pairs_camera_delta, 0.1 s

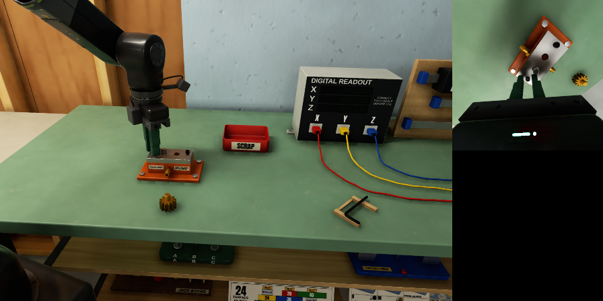R -176 -6 715, -3 87 50, 60 41 -68, 17. Camera 415, 2 -87 -49

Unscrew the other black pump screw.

position x=+0 y=+0 z=+0 rotation rx=-0.3 ry=+0.2 rz=-0.3 grip=-3
